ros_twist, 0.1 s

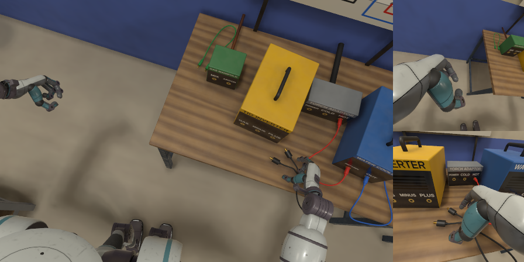R 454 -664 84, 27 38 -88, 83 -56 1, 56, tips 21 6 153, 21 110 155, 9 54 93. L 542 319 268, -28 -61 -74, -91 -7 40, 13, tips 24 -35 133, 26 -82 135, 9 -55 93. Base. Camera 195 -239 1381, 27 1 -96, 14 -99 3

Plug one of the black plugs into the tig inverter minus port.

right_twist: {linear: {x: 0.027, y: 0.041, z: -0.046}, angular: {x: 0.03, y: -0.09, z: 0.27}}
right_gripper: {position: 0.054}
right_thumb: {thumb_x: 0.001, thumb_y: 0.020, thumb_z: 0.000}
right_index: {index_x: -0.001, index_y: -0.018, index_z: -0.001}
right_middle: {middle_x: 0.000, middle_y: 0.000, middle_z: 0.000}
left_twist: {linear: {x: 0.000, y: 0.000, z: 0.000}, angular: {x: 0.00, y: 0.00, z: 0.00}}
left_gripper: {position: 0.013}
left_thumb: {thumb_x: 0.000, thumb_y: 0.000, thumb_z: 0.000}
left_index: {index_x: 0.000, index_y: 0.000, index_z: 0.000}
left_middle: {middle_x: 0.000, middle_y: 0.000, middle_z: 0.000}
cmd_vel: {linear: {x: 0.000, y: 0.000}, angular: {z: 0.00}}
